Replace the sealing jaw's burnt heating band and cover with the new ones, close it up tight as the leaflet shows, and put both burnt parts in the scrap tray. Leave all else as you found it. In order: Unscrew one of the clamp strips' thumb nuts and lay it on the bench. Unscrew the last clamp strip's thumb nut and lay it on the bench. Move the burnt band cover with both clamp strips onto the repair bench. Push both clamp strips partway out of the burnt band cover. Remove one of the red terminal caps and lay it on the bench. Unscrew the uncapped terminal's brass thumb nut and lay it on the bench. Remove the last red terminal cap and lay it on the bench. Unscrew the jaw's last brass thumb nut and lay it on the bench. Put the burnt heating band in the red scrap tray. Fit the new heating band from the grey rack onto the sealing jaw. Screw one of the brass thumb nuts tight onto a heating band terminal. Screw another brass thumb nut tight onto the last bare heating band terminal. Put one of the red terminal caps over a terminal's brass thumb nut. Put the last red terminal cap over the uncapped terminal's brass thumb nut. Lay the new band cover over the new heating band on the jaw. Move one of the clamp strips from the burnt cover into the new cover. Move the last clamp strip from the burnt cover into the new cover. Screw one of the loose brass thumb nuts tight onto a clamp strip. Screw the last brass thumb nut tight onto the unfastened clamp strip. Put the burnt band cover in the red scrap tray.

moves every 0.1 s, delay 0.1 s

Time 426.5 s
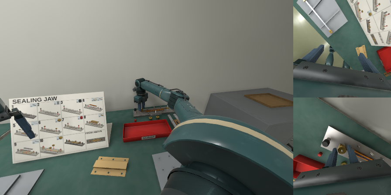C527 R488609409500600500568500573032e536557351 L405558289500600500563500578110e394515215 E449528

R500500500500557500500
R500500500501557500500
R500500500501557500500
R500500500500557500500e500499500
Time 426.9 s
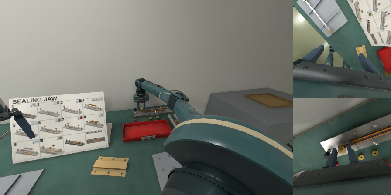C527 R488609409500600500600500494032e536559351 L405558289500600500563500578110e394515215 E449528

R500500500500557500500
R500499500501557500500
R500500500501549500487
R500500500500508500500
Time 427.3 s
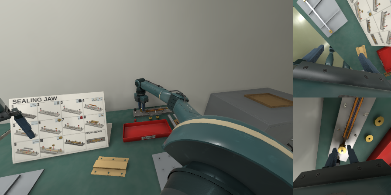C527 R488609409500600500559500420032e536559351 L405558289500600500563500578110e394515215 E449528

R500500500499465500500
R500500500499447500500
R500500500500444500500
R500500500500443500500e502495501
